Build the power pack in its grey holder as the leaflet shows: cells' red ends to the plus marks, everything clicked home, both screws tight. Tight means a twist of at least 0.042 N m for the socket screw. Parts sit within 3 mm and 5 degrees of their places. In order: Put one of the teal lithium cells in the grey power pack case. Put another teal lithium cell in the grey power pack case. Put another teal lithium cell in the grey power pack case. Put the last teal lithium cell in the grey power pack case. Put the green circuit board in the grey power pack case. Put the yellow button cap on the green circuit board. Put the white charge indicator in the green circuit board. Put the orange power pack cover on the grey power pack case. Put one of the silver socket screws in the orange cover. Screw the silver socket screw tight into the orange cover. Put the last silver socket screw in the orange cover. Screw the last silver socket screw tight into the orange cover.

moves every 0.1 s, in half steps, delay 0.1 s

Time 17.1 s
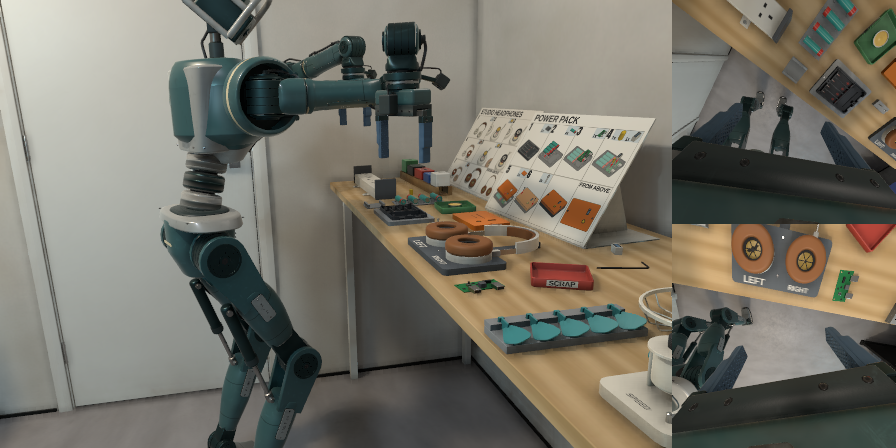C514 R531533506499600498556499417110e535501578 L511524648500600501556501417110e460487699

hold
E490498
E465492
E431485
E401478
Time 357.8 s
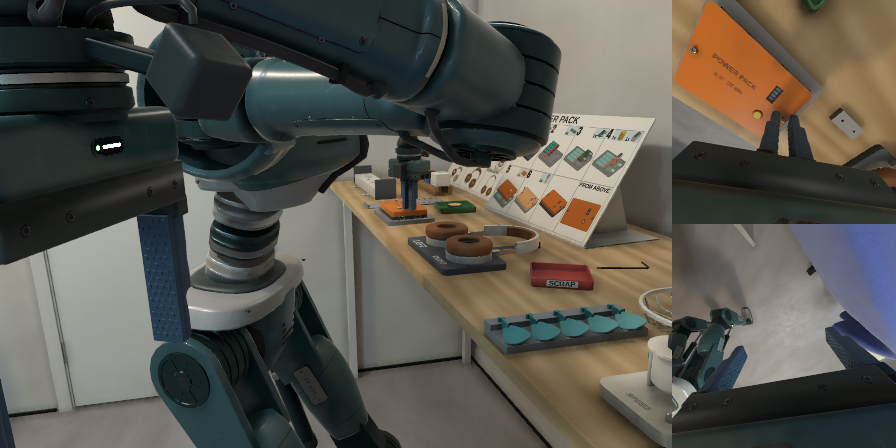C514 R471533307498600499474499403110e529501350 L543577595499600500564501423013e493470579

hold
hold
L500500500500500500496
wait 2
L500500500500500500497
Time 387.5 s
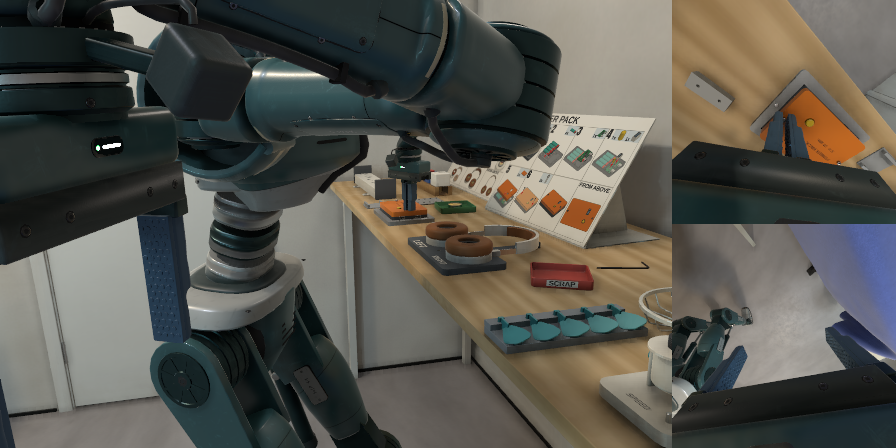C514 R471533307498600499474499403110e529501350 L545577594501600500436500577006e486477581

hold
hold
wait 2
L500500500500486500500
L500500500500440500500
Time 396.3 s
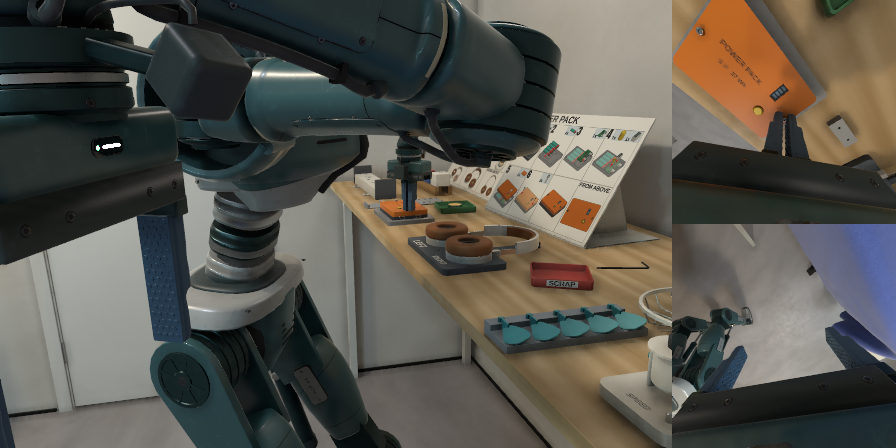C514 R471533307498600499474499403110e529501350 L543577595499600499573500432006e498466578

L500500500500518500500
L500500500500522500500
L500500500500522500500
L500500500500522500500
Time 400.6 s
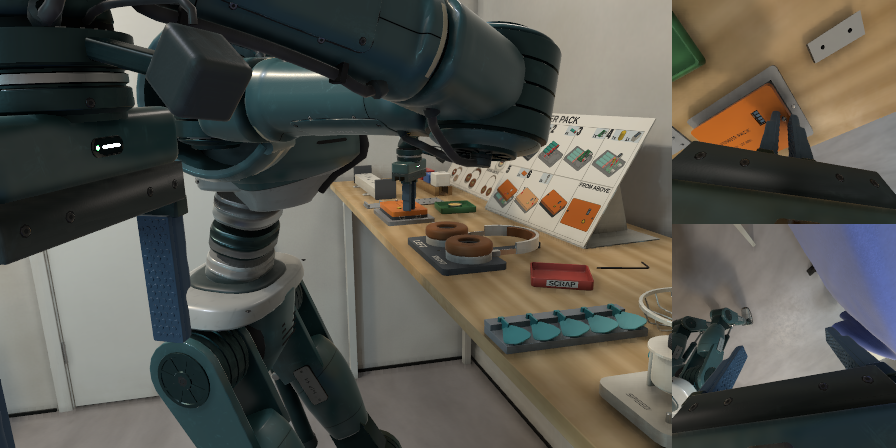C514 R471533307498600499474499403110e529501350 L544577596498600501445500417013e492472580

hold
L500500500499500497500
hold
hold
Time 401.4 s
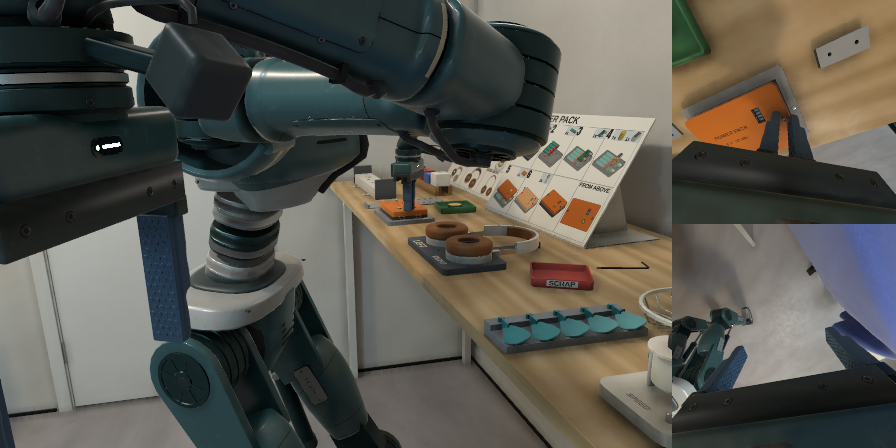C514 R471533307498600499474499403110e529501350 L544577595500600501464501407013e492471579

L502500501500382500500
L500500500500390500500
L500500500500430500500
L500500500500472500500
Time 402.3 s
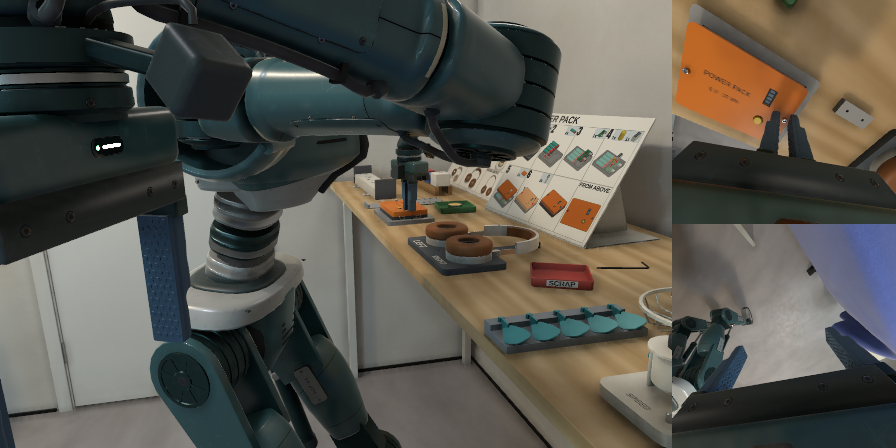C514 R471533307498600499474499403110e529501350 L544577595499600501545501411013e496468578

L500500500500500500497
hold
hold
hold
L500500500500500500497
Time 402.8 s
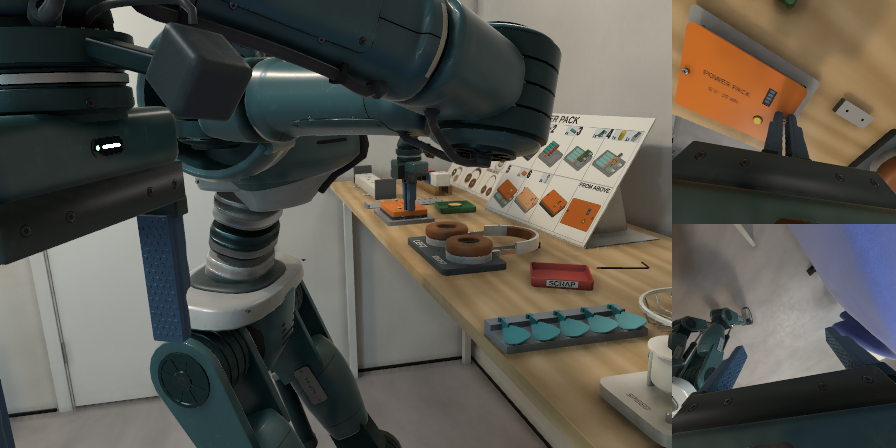C514 R471533307498600499474499403110e529501350 L544577595499600501545501411006e496468578

L500500500500500500504
hold
hold
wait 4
L500500500500506500500
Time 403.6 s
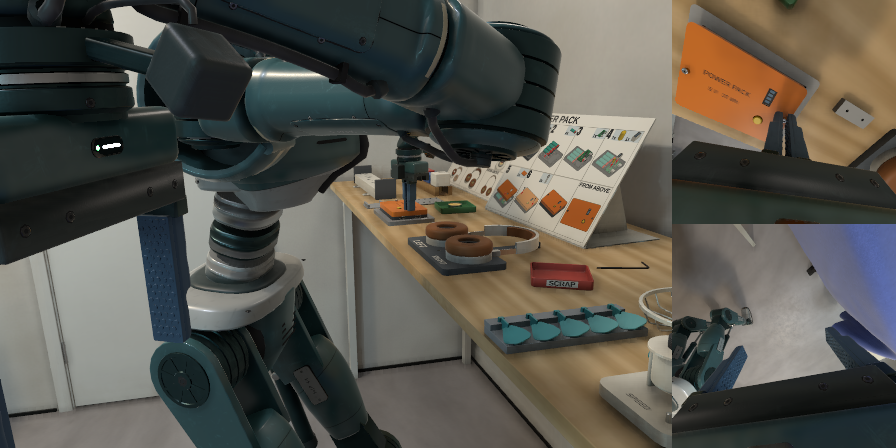C514 R471533307498600499474499403110e529501350 L544577595499600501545501411006e496468578

L500500500500514500500
L500500500500520500500
L500500500500522500500
L500500500500522500500
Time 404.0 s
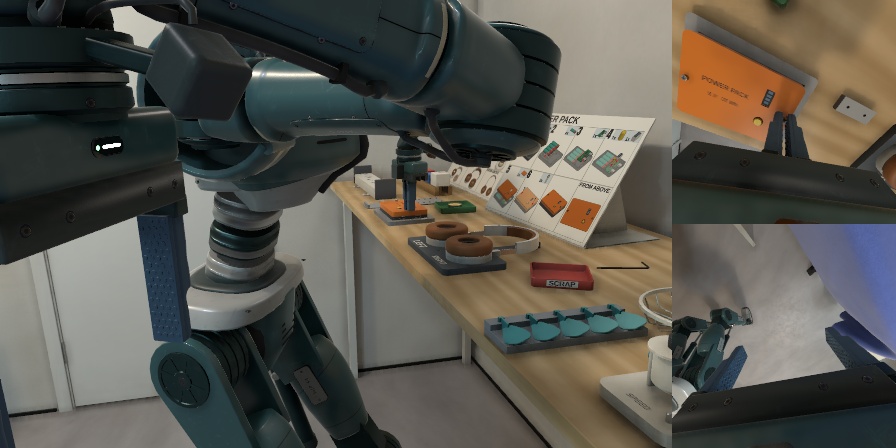C514 R471533307498600499474499403110e529501350 L544577595499600501539501408006e496468578

L500500500500522500500
L500500500500522500500
L500500500500522500500
L500500500500522500500
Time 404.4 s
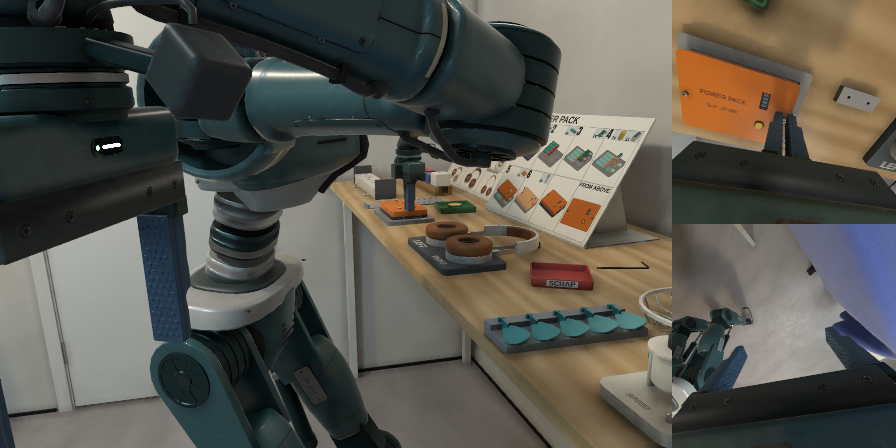C514 R471533307498600499474499403110e529501350 L544577595500600501524501403006e495469579

L500500500500522500500
L500500500500522500500
L501500498500524500500
L501500498500524500500
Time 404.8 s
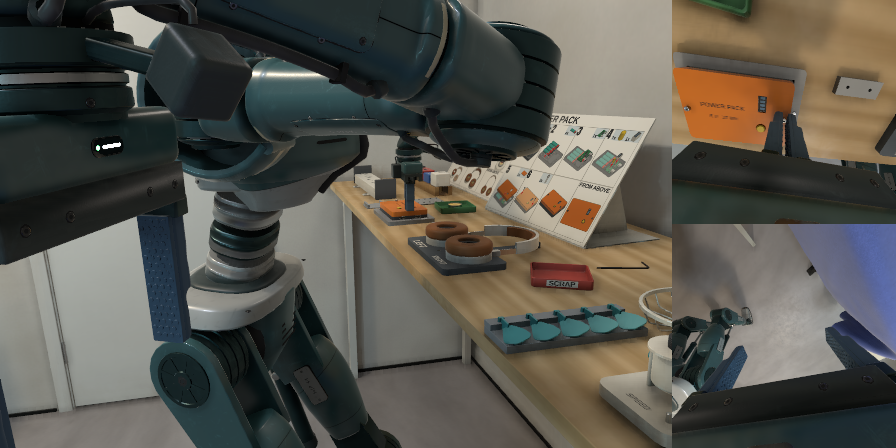C514 R471533307498600499474499403110e529501350 L544577595500600501506501400006e494469579

L500500500500522500500
L500500500500522500500
L500500500500522500500
L500500500500522500500
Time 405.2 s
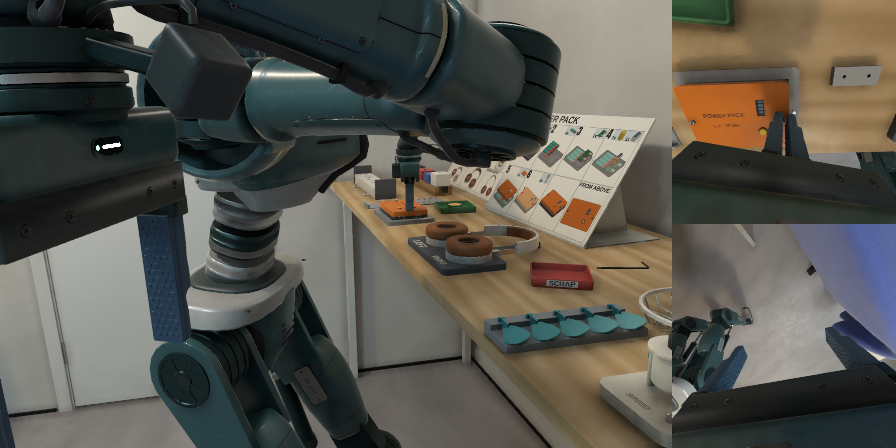C514 R471533307498600499474499403110e529501350 L544577595500600501491501400006e493470579

L500500500500522500500
L500500500500522500500
L500500500500522500500
L500500500500522500500
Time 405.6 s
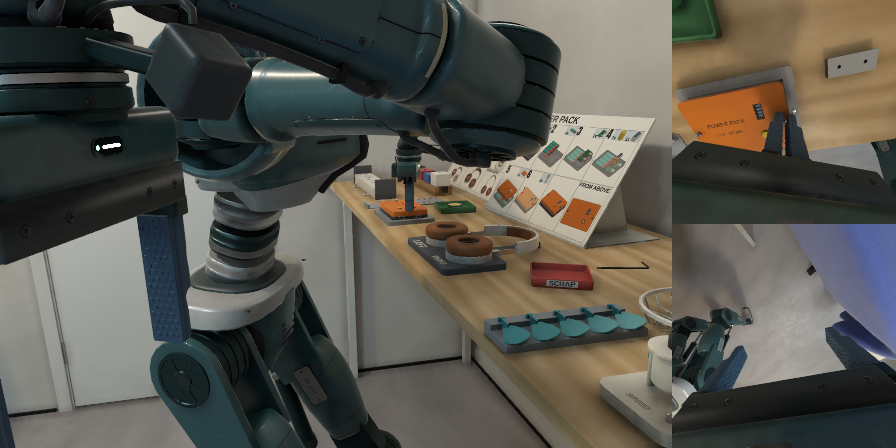C514 R471533307498600499474499403110e529501350 L544577595500600501473501404006e493471579

L500500500500522500500
L500500500500522500500
L500500500500522500500
L500500500500518500500
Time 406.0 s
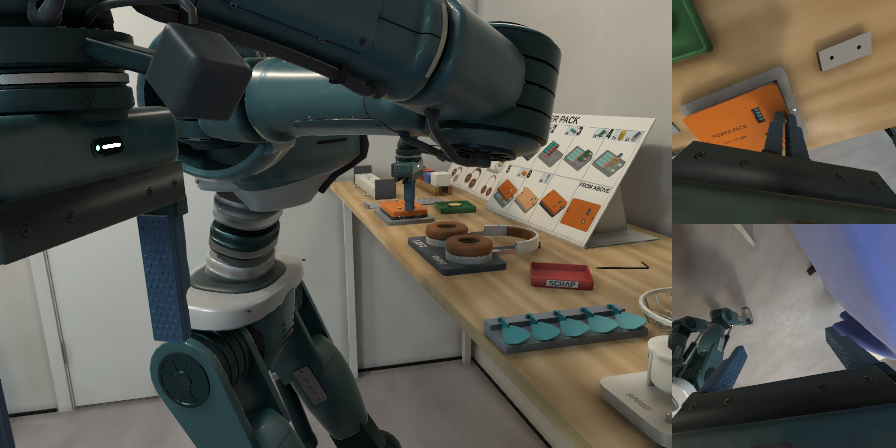C514 R471533307498600499474499403110e529501350 L544577595500600501458501409006e492471579

hold
hold
hold
L500500500500500500515
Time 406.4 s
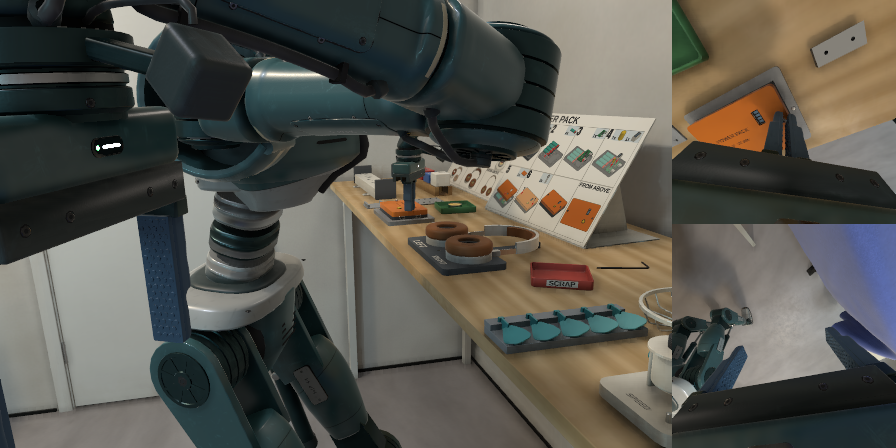C514 R471533307498600499474499403110e529501350 L545577595500600501451501413006e492471580

L500500500500500500507
hold
hold
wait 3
L500500500500474500500
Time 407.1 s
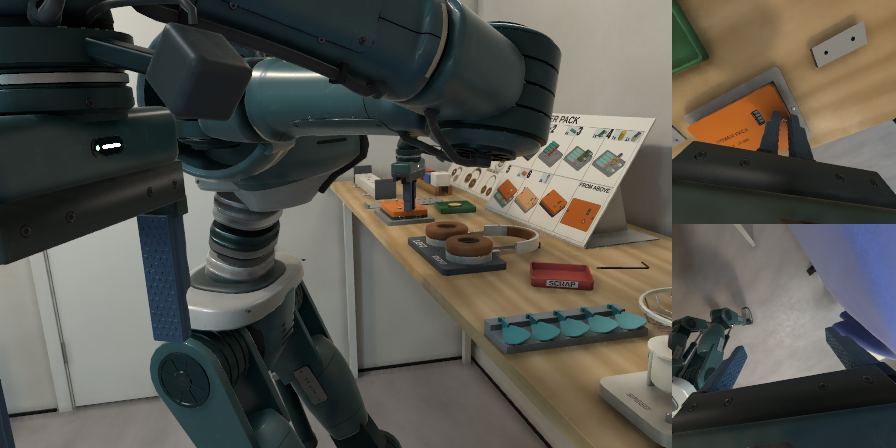C514 R471533307498600499474499403110e529501350 L545577595500600501451501413013e492471580

L500500500500430500500
L500500500500396500500
L500500500500384500500
L498500499500380500500
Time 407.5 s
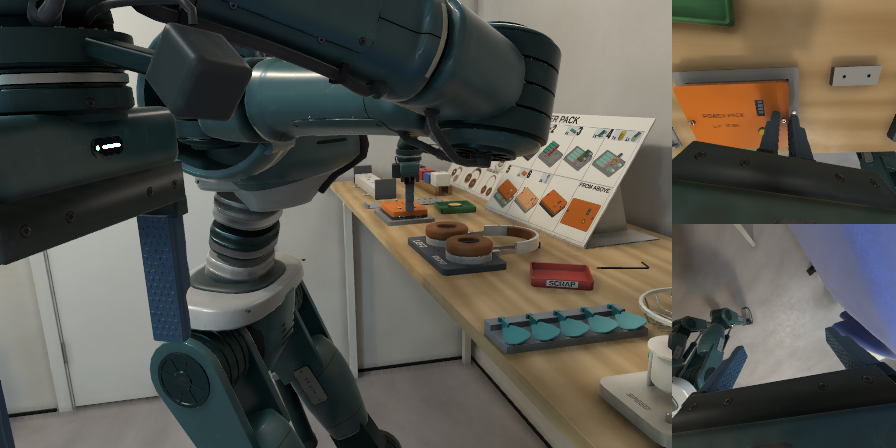C514 R471533307498600499474499403110e529501350 L544577595500600501502501400013e493470579

L500500500500406500500
L500500500500452500500
hold
hold
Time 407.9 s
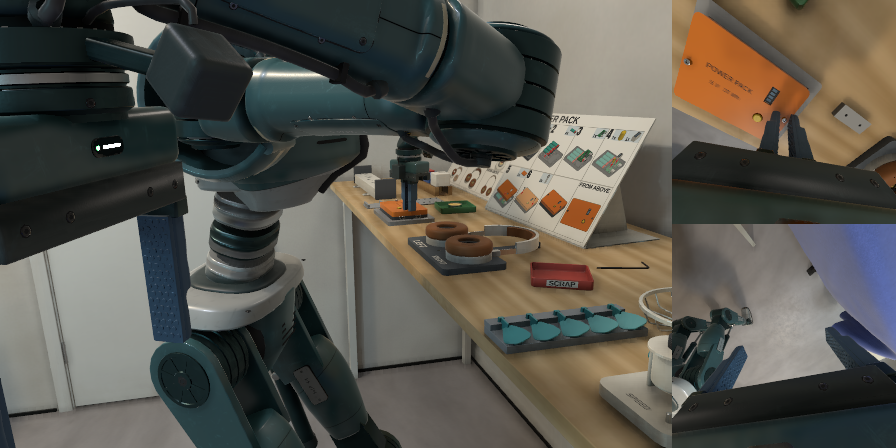C514 R471533307498600499474499403110e529501350 L543577595499600501553501415013e496467578

hold
hold
L500500500500500500496
hold
L500500500500500500497
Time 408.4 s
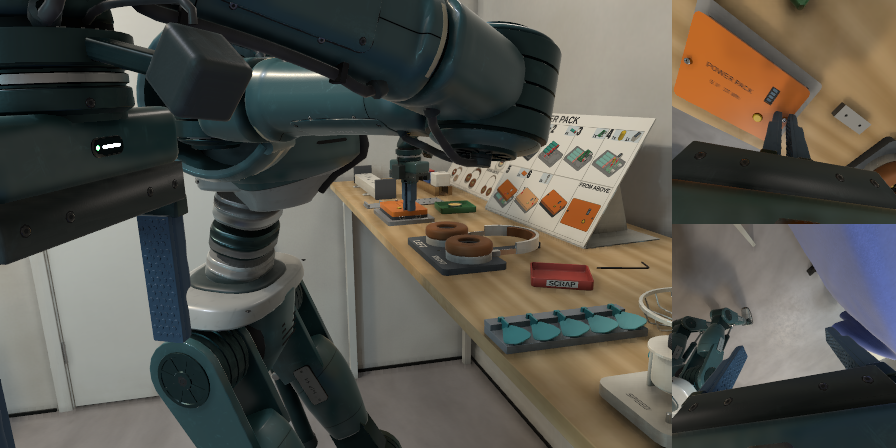C514 R471533307498600499474499403110e529501350 L543577595499600501553501415008e496467578

hold
hold
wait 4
L500500500500516500500
L500500500500546500500
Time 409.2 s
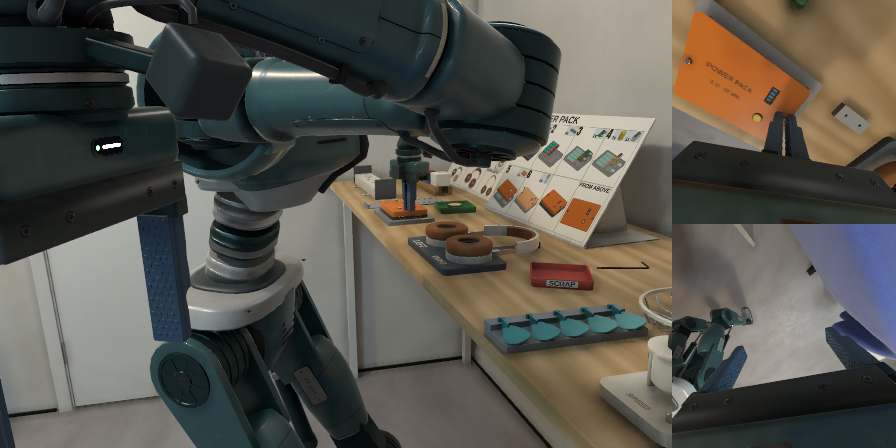C514 R471533307498600499474499403110e529501350 L543577595499600501552501415006e496467578

L500500500500568500500
L500500500500576500500
L500500500500576500500
L500500500500576500500
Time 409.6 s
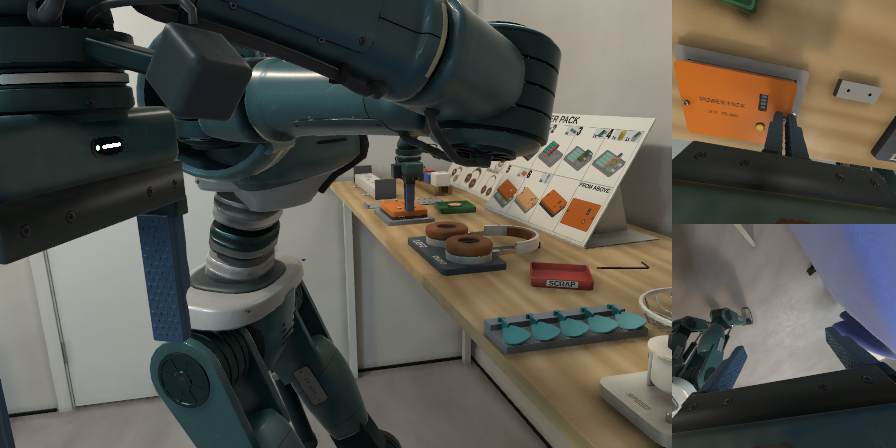C514 R471533307498600499474499403110e529501350 L544577595500600501507501400006e494469579

L500500500500576500500
L500500500500572500500
L500500500500546500500
L500500500500518500500
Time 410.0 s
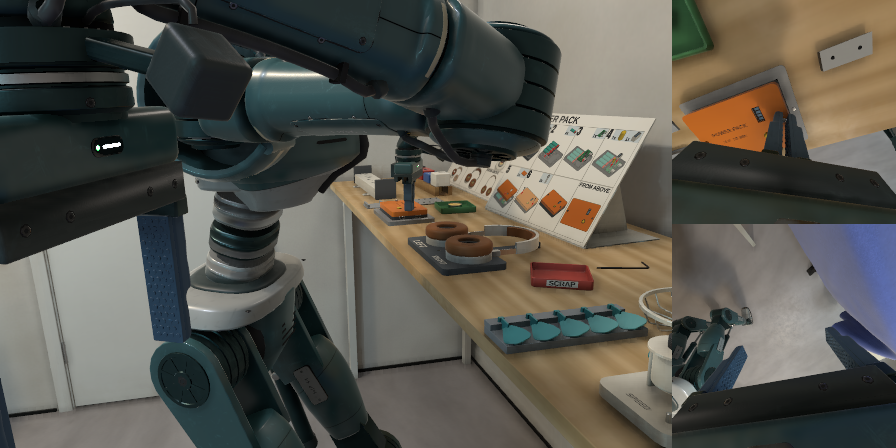C514 R471533307498600499474499403110e529501350 L544577595500600501457501410006e492471579

hold
hold
L500500500500500500515
L500500500500500500507
hold
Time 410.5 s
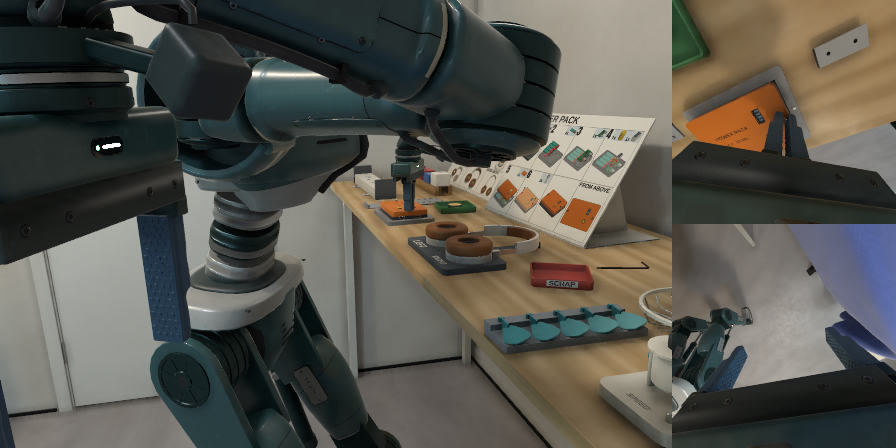C514 R471533307498600499474499403110e529501350 L544577595500600501454501411009e491471580

hold
hold
hold
L503498499
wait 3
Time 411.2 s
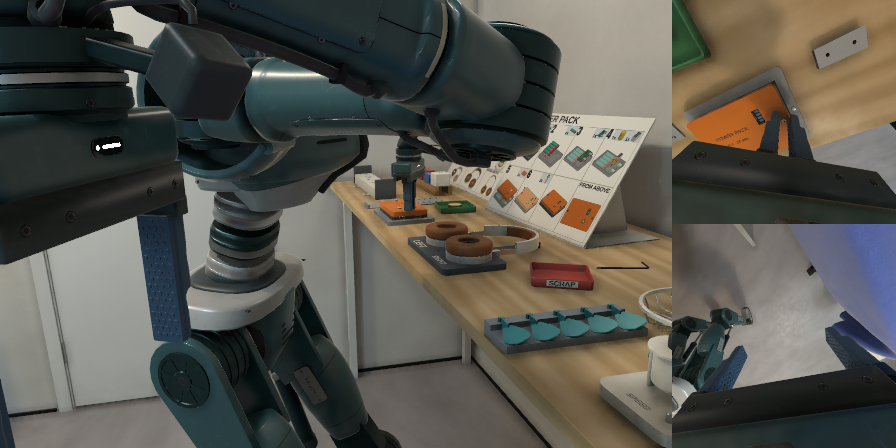C514 R471533307498600499474499403110e529501350 L545577595500600501454501411013e491471579

L500500500500500500487
hold
hold
hold
hold
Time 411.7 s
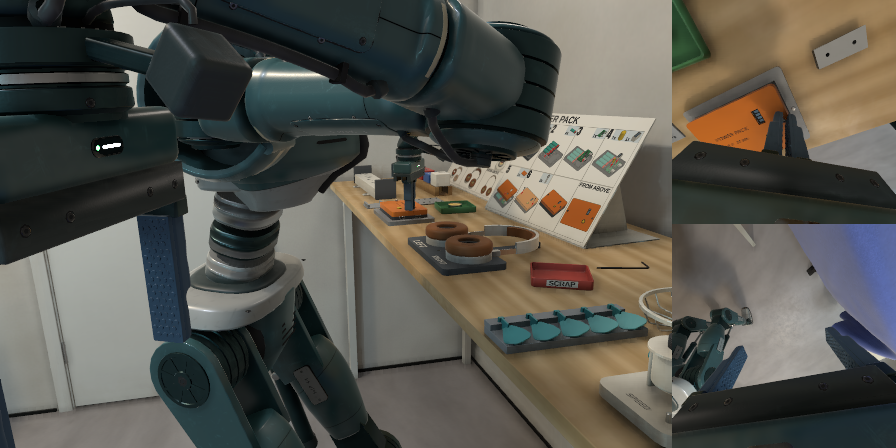C514 R471533307498600499474499403110e529501350 L545577595500600501454501411005e491471579

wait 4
L500500500500506500500
L500500500500518500500
L500500500500528500500
L500500500500532500500
L500500500500534500500
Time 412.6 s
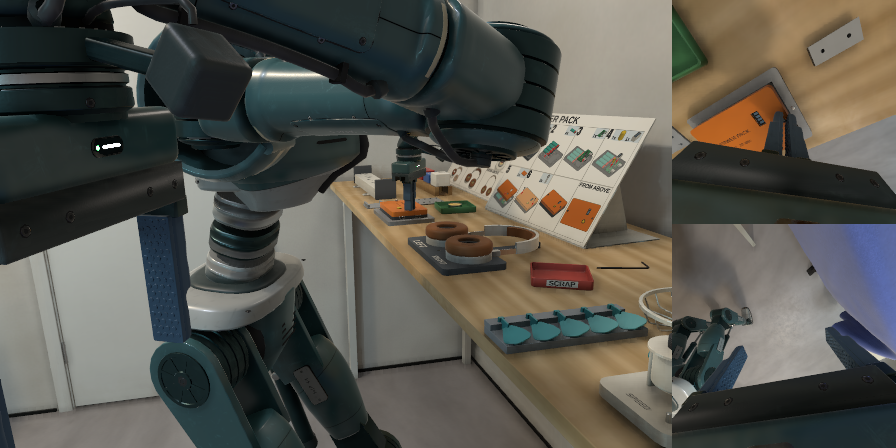C514 R471533307498600499474499403110e529501350 L545577595500600501444501417005e491472580

L500500500500534500500
L500500500500532500500
L500500500500532500500
L500500500500532500500
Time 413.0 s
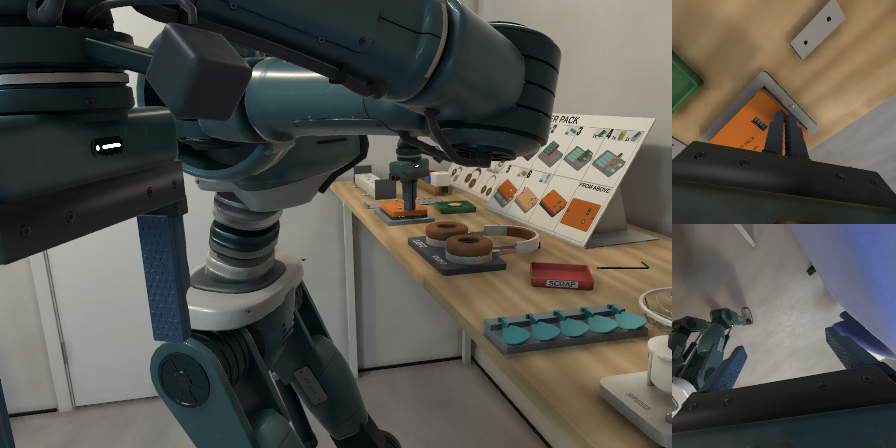C514 R471533307498600499474499403110e529501350 L545577595501600501426501433005e490473580

L500500500500532500500
L500500500500532500500
L500500500500532500500
L500500500500532500500
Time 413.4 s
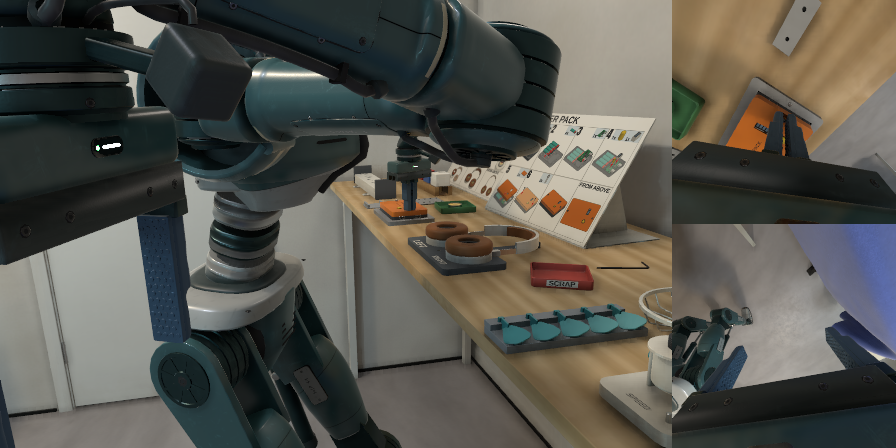C514 R471533307498600499474499403110e529501350 L545577595501600501414501449005e489473580

L500500500500530500500
L499500502500530500500
L499500502500532500500
L500500500500532500500
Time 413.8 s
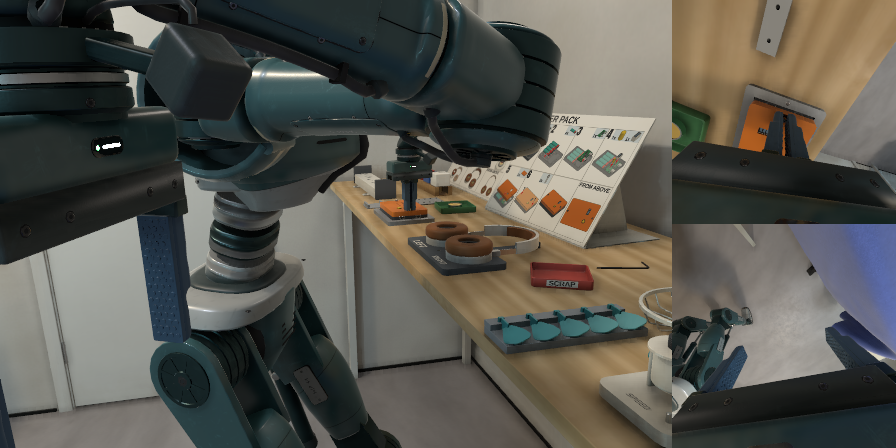C514 R471533307498600499474499403110e529501350 L545577595501600500404501472005e489474580

L500500500500532500500
L500500500500526500500
hold
hold
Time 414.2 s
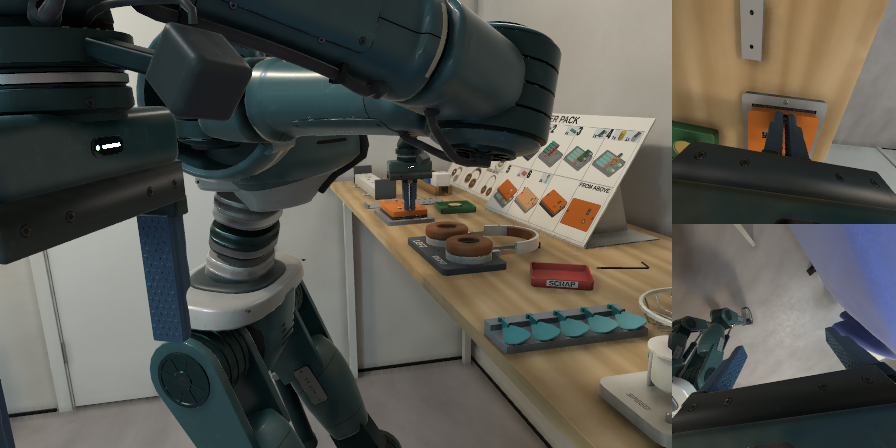C514 R471533307498600499474499403110e529501350 L545577595501600500400501494005e488475580

hold
L500500500500518500500
L500500500500548500500
L500500500500572500500
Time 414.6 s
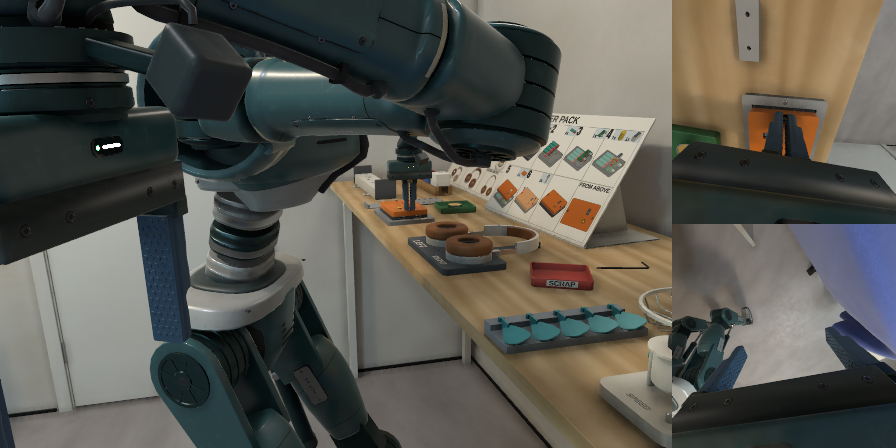C514 R471533307498600499474499403110e529501350 L545577595501600500400501496005e488475580

L500500500500580500500
L500500500500580500500
L500500500500580500500
L499500502500562500500
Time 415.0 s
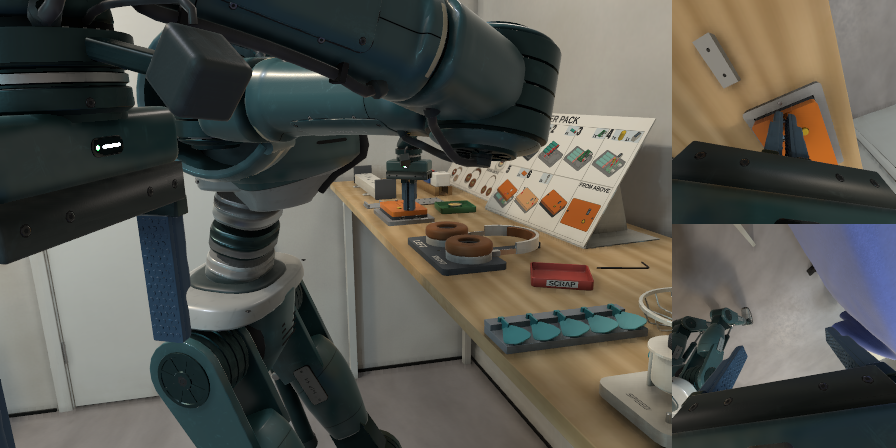C514 R471533307498600499474499403110e529501350 L545577594501600500414501551005e486477581

L500500500500532500500
hold
hold
L500500500500500500515
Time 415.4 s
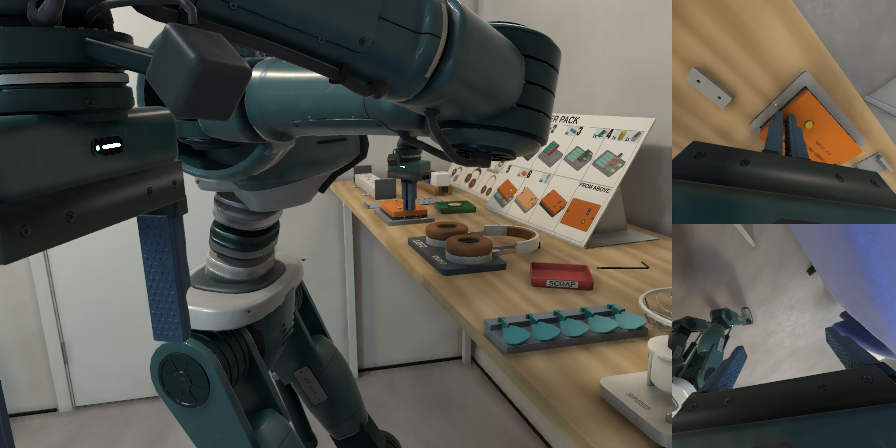C514 R471533307498600499474499403110e529501350 L545577594500600499432501574005e486477581

L500500500500500500507
hold
hold
hold
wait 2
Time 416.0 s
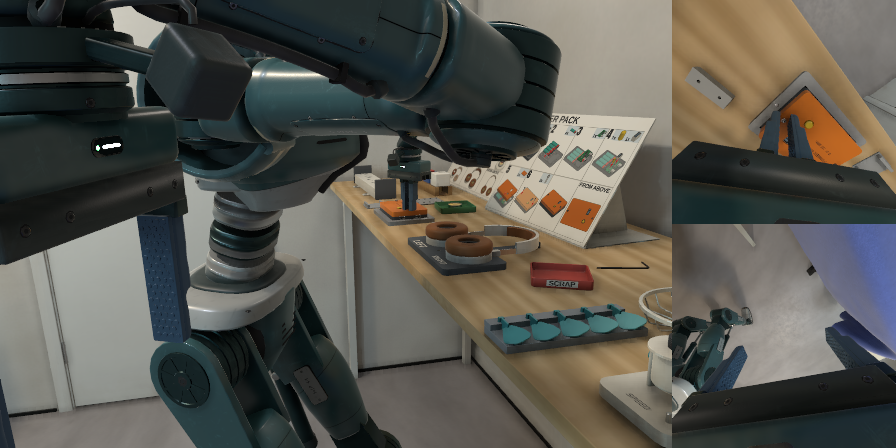C514 R471533307498600499474499403110e529501350 L545577594500600499432501574012e486477581

L500500500500474500500
L500500500500426500500
L502500501500390500500
L500500500500376500500
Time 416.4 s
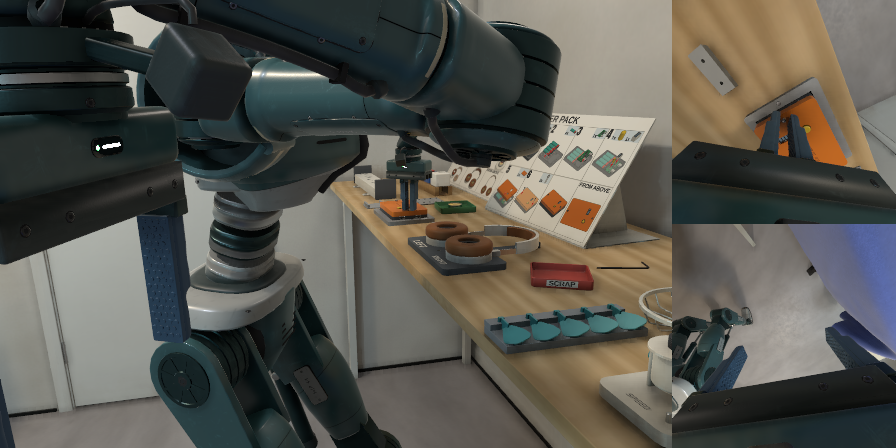C514 R471533307498600499474499403110e529501350 L545577594501600500412501547012e486477581

L500500500500376500500
L500500500500374500500
L499500502500374500500
L500500500500374500500
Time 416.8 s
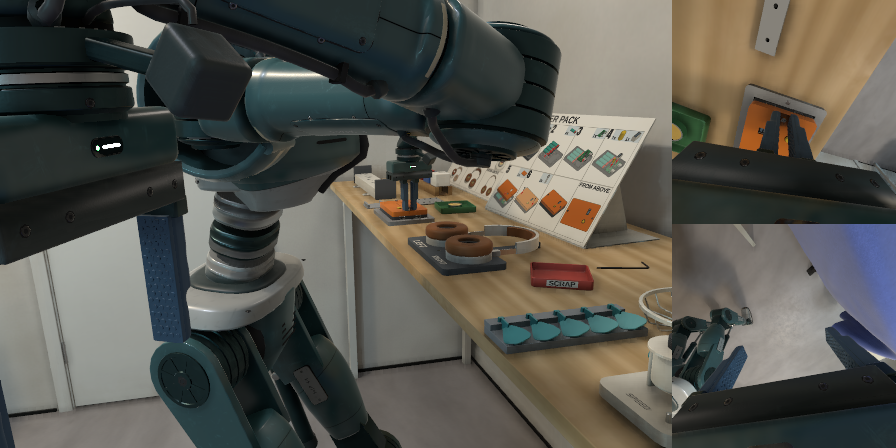C514 R471533307498600499474499403110e529501350 L545577595501600500408501461012e489474580

L502500501502376501500
L500500500500376500500
L500500500500374500500
L500500500500374500500
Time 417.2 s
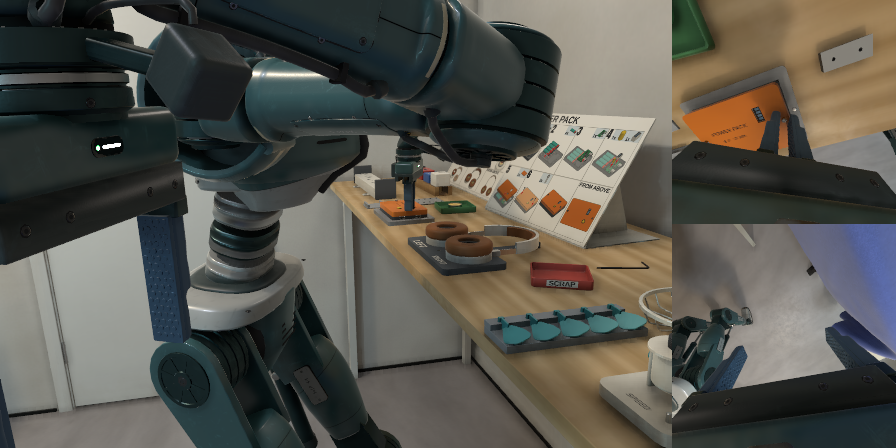C514 R471533307498600499474499403110e529501350 L544577596500600501462501407012e493470579

L500500500500374500500
L500500500501374498500
L500500500500402500500
L500500500500450500500
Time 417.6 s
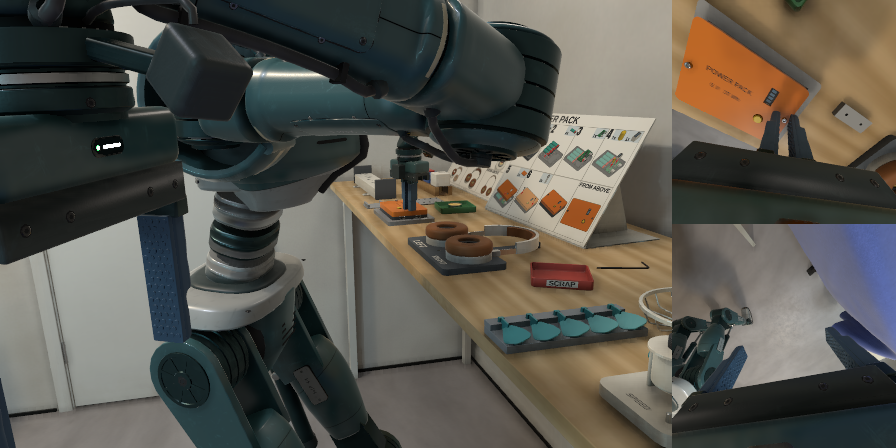C514 R471533307498600499474499403110e529501350 L544577595499600501558501419012e497467578

L500500500
hold
hold
hold
L500500500500500500488
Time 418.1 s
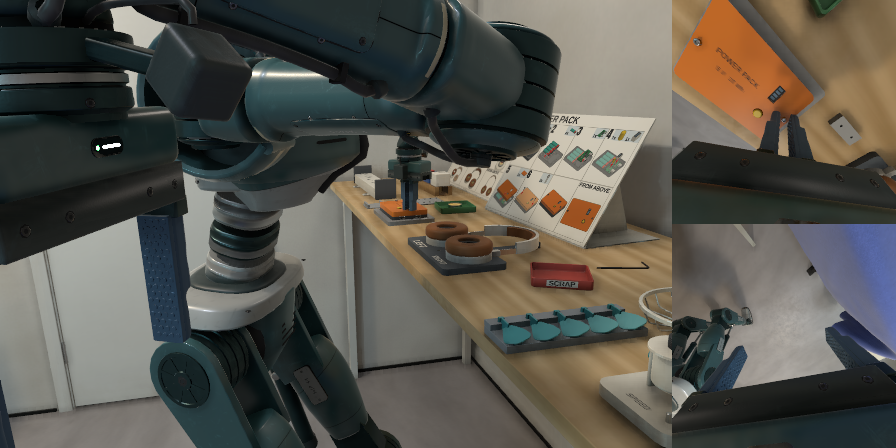C514 R471533307498600499474499403110e529501350 L544577595499600501568501426012e498466577

hold
hold
hold
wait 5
L500500500500518500500
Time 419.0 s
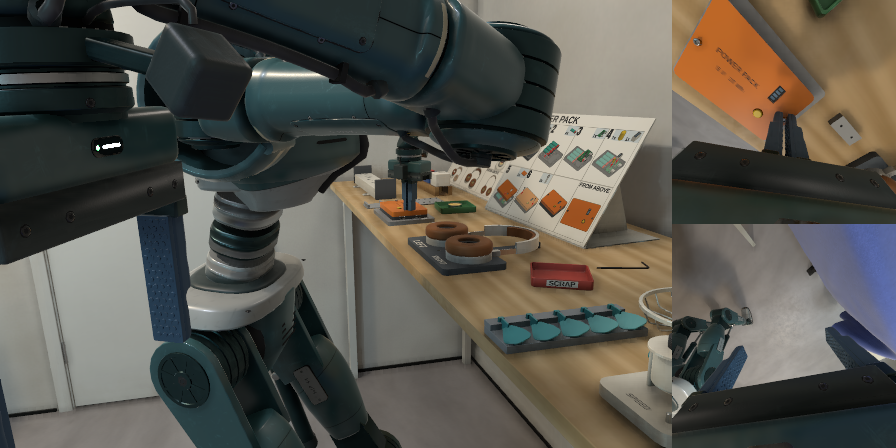C514 R471533307498600499474499403110e529501350 L544577595499600501568501426005e498466577

L500500500500550500500
L500500500500574500500
L500500500500582500500
L500500500500584500500
